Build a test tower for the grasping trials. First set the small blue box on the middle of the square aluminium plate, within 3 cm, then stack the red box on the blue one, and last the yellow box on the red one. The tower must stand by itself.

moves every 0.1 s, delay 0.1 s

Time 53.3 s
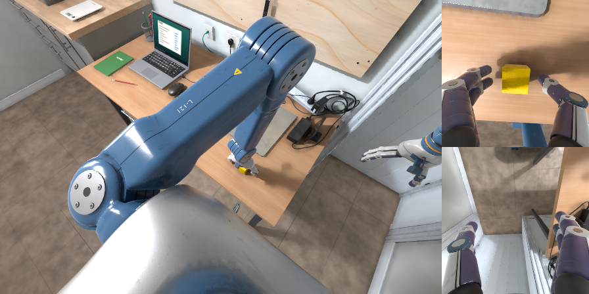C560 R637639313500600500422500563126t500425646i512574647m488574647e591535256 L525682336513598517579501439077t500548645i512453647m488453646e518543316

hold
Lt500495500i500505500m500505500
hold
Lt500495500i500505500m500505500
Lt500495500i500505500m500505500
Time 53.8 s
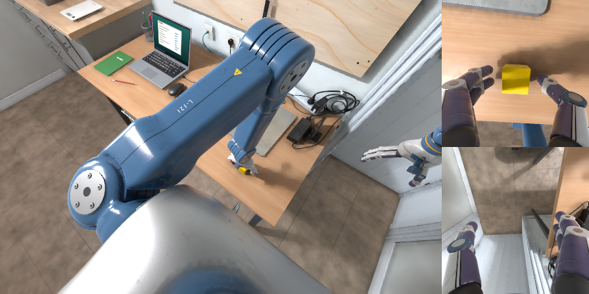C560 R637639313500600500422500563126t500425646i512574647m488574647e591535256 L525682336513598517579501439071t500544645i512456647m488457646e518544316

Lt500495500i500505500m500505500
Lt500495500i500505500m500505500
Lt500495500i500505500m500505500
Lt500495500i500505500m500505500
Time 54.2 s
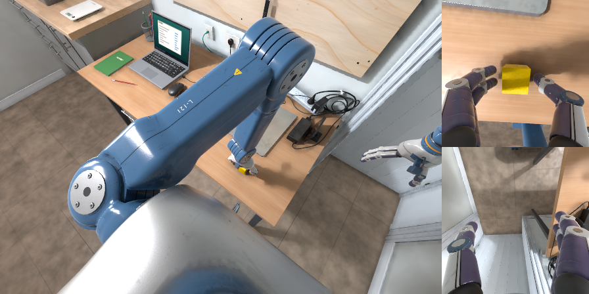C560 R637639313500600500422500563126t500425646i512574647m488574647e591535256 L525682336513598517579501439060t500539645i512462647m488462646e518544316

Lt500495500i500505500m500505500
Lt500495500i500505500m500505500
Lt500495500i500505500m500505500
Lt500495500i500505500m500505500
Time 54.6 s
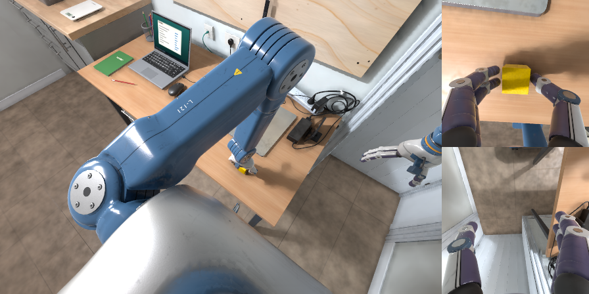C560 R637639313500600500422500563126t500425646i512574647m488574647e591535256 L525682336513598517579501439048t500533645i512467647m488468646e518544316

Lt500495500i500505500m500505500
Lt500495500i500505500m500505500
Lt500495500i500505500m500505500
Lt500498500i500501500m500501500
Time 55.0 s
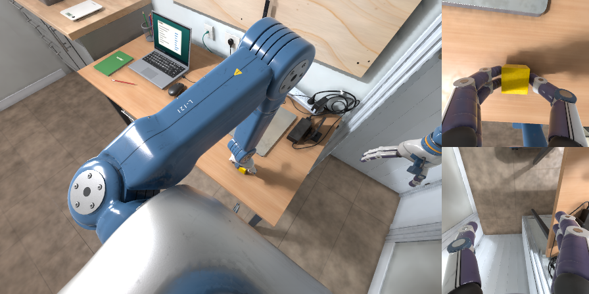C560 R637639313500600500422500563126t500425646i512574647m488574647e591535256 L525682336513598517579501439037t500527646i512473647m488473647e518544316

Lt500493498i500505499m500505499
Lt500488496i500509497m500508497
Lt500487495i500510497m500510497
Lt500486496i500511497m500511497
Lt500487496
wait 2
L500498499
L500495499
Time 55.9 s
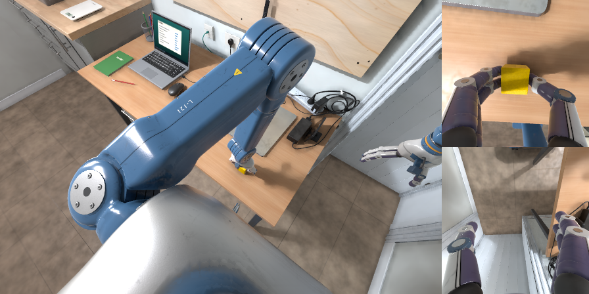C560 R637639313500600500422500563126t500425646i512574647m488574647e591535256 L525682336513598517579501439035t500526645i512474646m488474646e518544316

L499491498
L499488498
L499485498
L499482498
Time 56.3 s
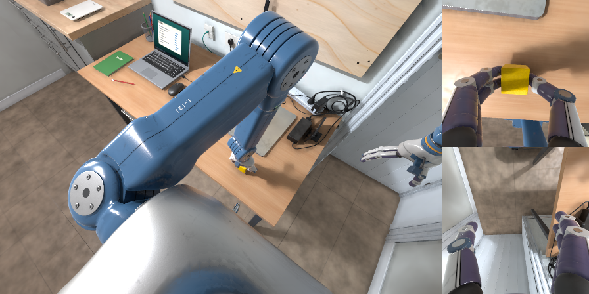C560 R637639313500600500422500563126t500425646i512574647m488574647e591535256 L525679336513598517579501439035t500526645i512474646m488474646e518540315

L500479499502499499500
L501477501504499499500
L502476506505500499500
L504478513504500499500
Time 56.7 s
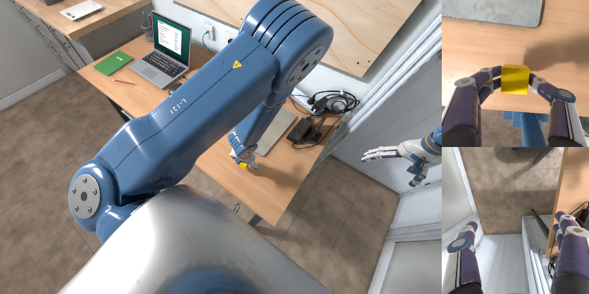C560 R637639313500600500422500563126t500425646i512574647m488574647e591535256 L525670336513597521580502440035t500526645i512474646m488474646e518533309

L506482520502500500500
L508485525500500502500
L508488529498500502500
L510489531497501501500
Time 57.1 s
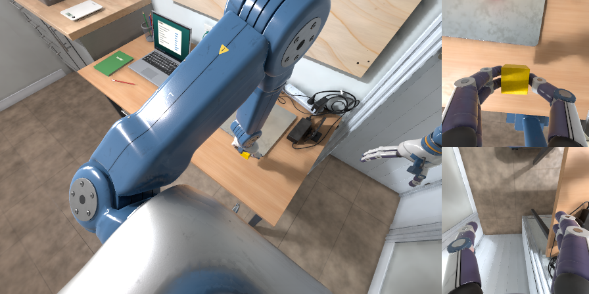C560 R637639313500600500422500563126t500425646i512574647m488574647e591535256 L527662345513596524580504440035t500526645i512474646m488474646e512526311

L510490531497501501500
L510489532498500500500
L510489533499500500500
L509489533499501500500
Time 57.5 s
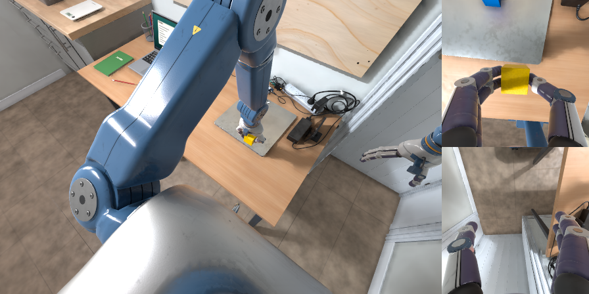C560 R637639313500600500422500563126t500425646i512574647m488574647e591535256 L532658360512597519579502439035t500526645i512474646m488474646e502525321

L509489533
L510490533499501499500
L509490531
L508490531
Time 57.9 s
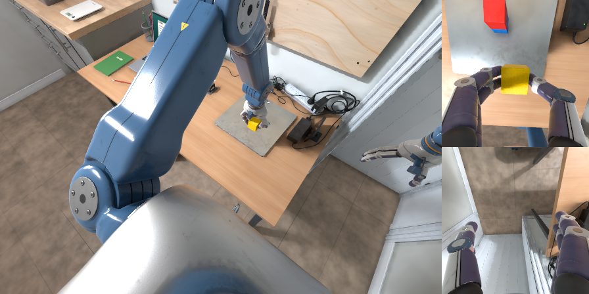C560 R637639313500600500422500563126t500425646i512574647m488574647e591535256 L537654375513598516578500438035t500526645i512474646m488474646e497528327

L507492530
L507494530
L507495528
L507497526
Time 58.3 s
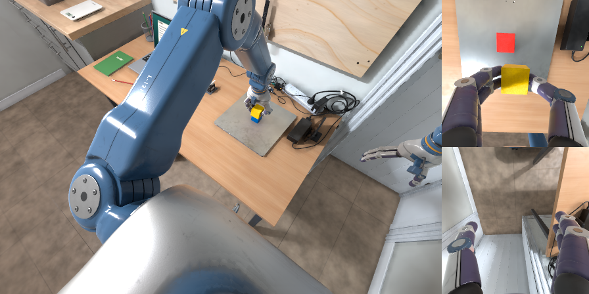C560 R637639313500600500422500563126t500425646i512574647m488574647e591535256 L541650389513598516578500438035t500526645i512474646m488474646e496533332

L506499524
L504502520
L502506515
L501510509
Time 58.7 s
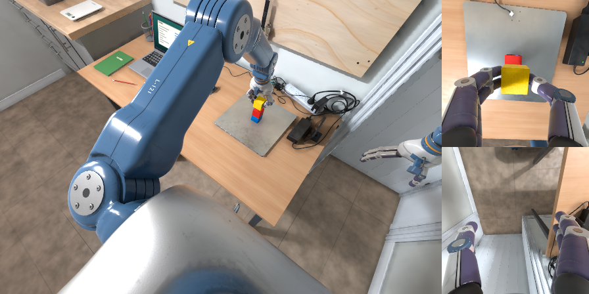C560 R637639313500600500422500563126t500425646i512574647m488574647e590535256 L544651400513598516578500438035t500526645i512474646m488474646e496541335

L499512503500500500500
L498511499
L498507497
L498503498
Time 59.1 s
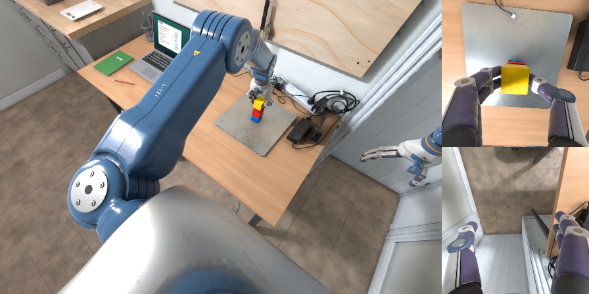C560 R637639313500600500422500563126t500425646i512574647m488574647e590535256 L545656403513598515578500438035t500526645i512474646m488474646e497548337

L498500498501500500500
hold
L497499497
hold
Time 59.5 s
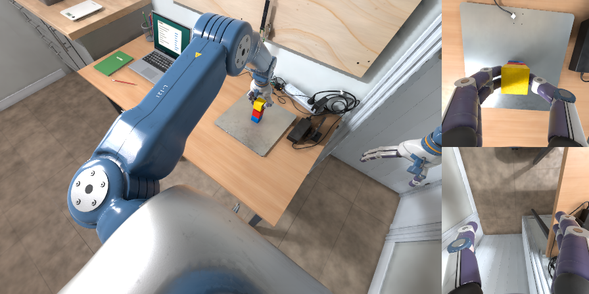C560 R637639313500600500422500563126t500425646i512574647m488574647e590535256 L545657403513598516578500437035t500526645i512474646m488474646e498549337

hold
L497501496500500500500
L497502495
L497502495
L498501495
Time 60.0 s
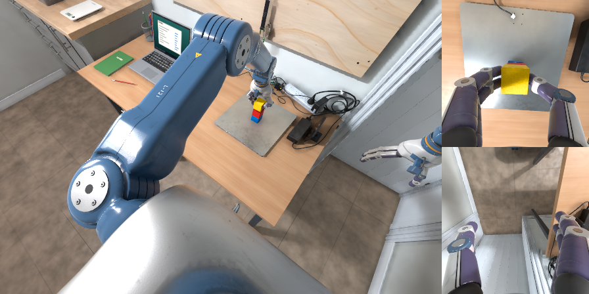C560 R637639313500600500422500563126t500425646i512574647m488574647e591535256 L545657403513598516578500437035t500526645i512474646m488474646e498549337

L497502496
L497502496
L497502497
L497502497
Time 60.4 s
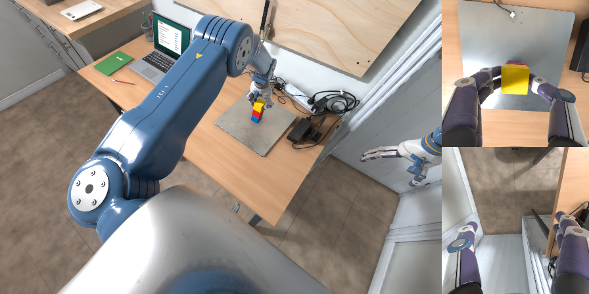C560 R637639313500600500422500563126t500425646i512574647m488574647e590535256 L545658403513598516578500437035t500526645i512474646m488474646e498550337

L496502496
L496501496
L497502496
L497503496
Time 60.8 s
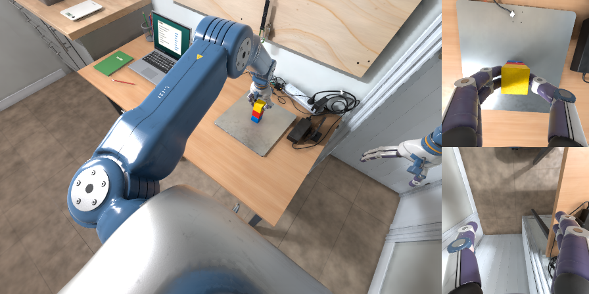C560 R637639313500600500422500563126t500425646i512574647m488574647e590535256 L545659403513598517578500437035t500526645i512474646m488474646e498551337

L497499497
L496499496
hold
hold
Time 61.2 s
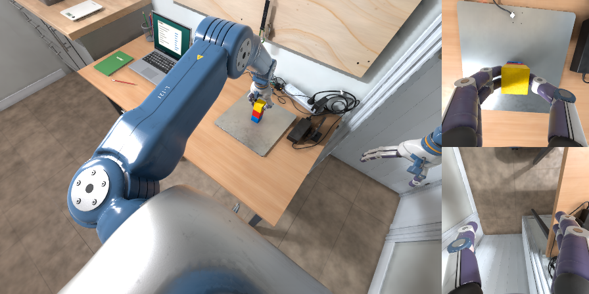C560 R637639313500600500422500563126t500425646i512574647m488574647e591535256 L546659403513598517578500437035t500526645i512474646m488474646e498551337

hold
hold
Lt500490497i500509498m500509498
Lt500496499i500503499m500503499
Lt500501500i500499500m500499500
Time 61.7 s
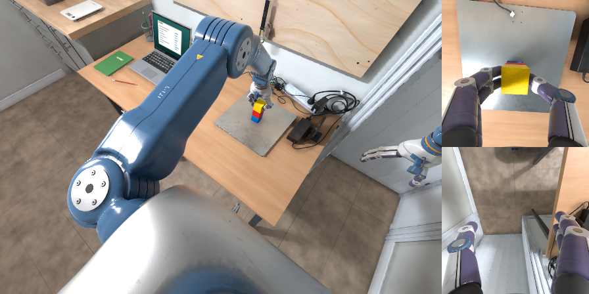C560 R637639313500600500422500563126t500425646i512574647m488574647e591535256 L545659403513598516578500437035t500526645i512474646m488474646e498551337

Lt500503500i500497500m500497500
Lt500504500i500495500m500495500
Lt500511500i500490500m500490500
Lt500509500i500492500m500492500
hold
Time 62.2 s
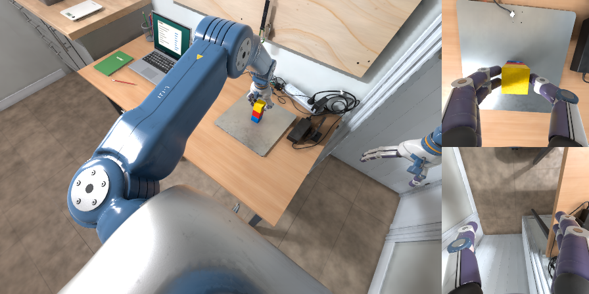C560 R637639313500600500422500563126t500425646i512574647m488574647e591535256 L545659403513598516578500437047t500532645i512468646m488468646e498551337

hold
hold
hold
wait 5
L496497497t500511500i500489500m500489500
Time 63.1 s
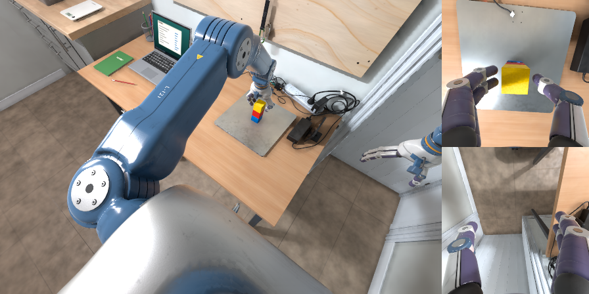C560 R637639313500600500422500563126t500425646i512574647m488574647e591535256 L545659403513598516578500437058t500538645i512463646m488463646e498551337

L497495497t500520500i500477500m500477500
L497492497t500532500i500468500m500468500
L497488497t500527501i500473500m500473500
L497484497t500515500
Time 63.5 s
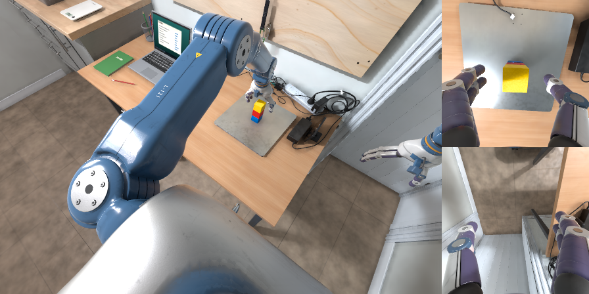C560 R637639313500600500422500563126t500425646i512574647m488574647e591535256 L546657403513598517578500437111t500564646i512436648m488436647e498549337

L497481497t500506499
L497479496t500503499
L496477496t500502499
L494477493
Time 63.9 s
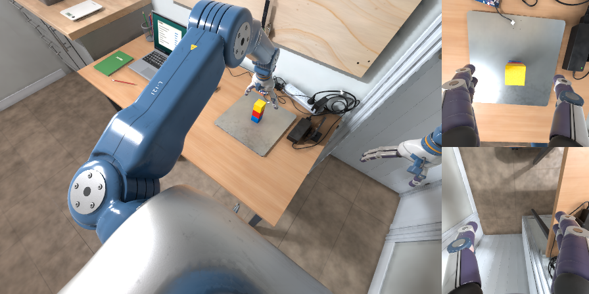C560 R637639313500600500422500563126t500425646i512574647m488574647e591535256 L546648403513598517578500437126t500575646i512426647m488426647e497544336

L491476491
L489477488
L487479485
L486481483
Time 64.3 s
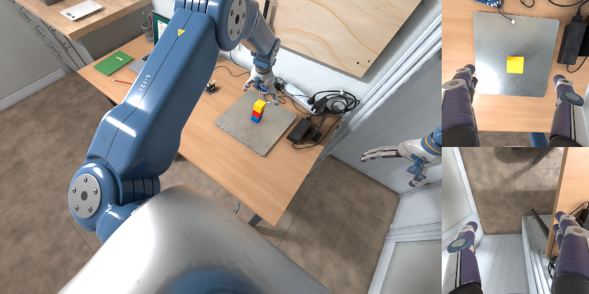C560 R637639313500600500422500563126t500425646i512574647m488574647e591535256 L543639399513598516578500437126t500575645i512426647m488426647e494534333

L485482484
L486483484
L487485484
L487486485
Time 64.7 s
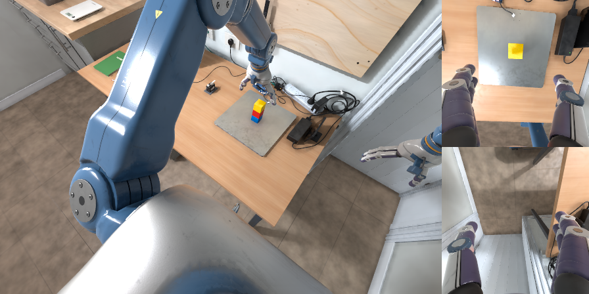C560 R637639313500600500422500563126t500425646i512574647m488574647e591535256 L537631393514598517578500437126t500575645i512426647m488426647e488523329

L487487488
L489489490
L491492491
L494494493
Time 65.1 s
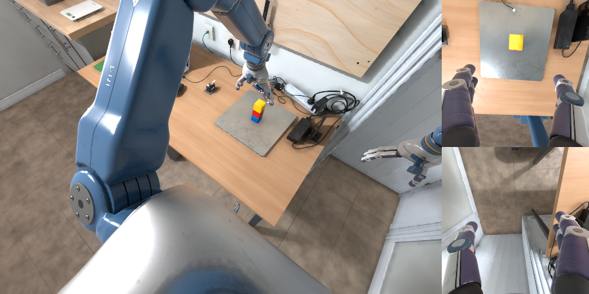C560 R637639313500600500422500563126t500425646i512574647m488574647e591535256 L533627388513598516578500437126t500575645i512426647m488426647e483516326

L496495496
L496498497
hold
hold
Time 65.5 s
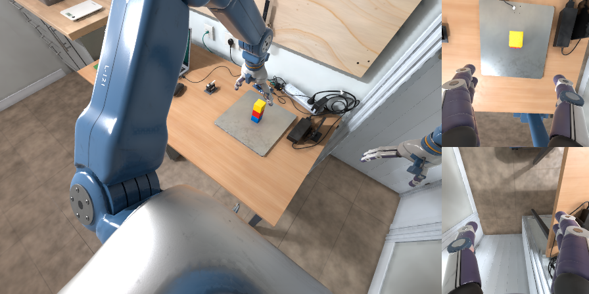C560 R637639313500600500422500563126t500425646i512574647m488574647e590535256 L532626387513598516578500437126t500575645i512426647m488426647e482515325

hold
hold
hold
hold
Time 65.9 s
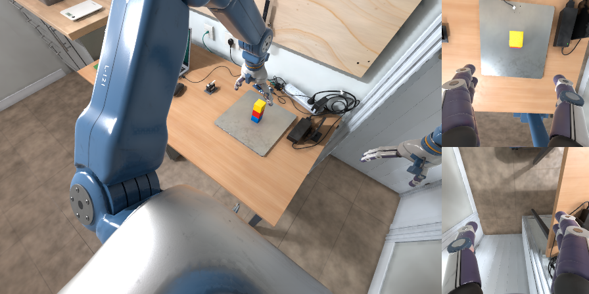C560 R637639313500600500422500563126t500425646i512574647m488574647e591535256 L532626387513598516578500437126t500575645i512426647m488426647e482515325

hold
hold
hold
hold
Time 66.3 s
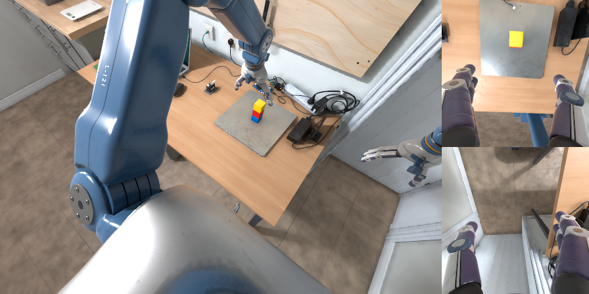C560 R637639313500600500422500563126t500425646i512574647m488574647e591535256 L532626387513598516578500437126t500575645i512426647m488426647e482515325

done
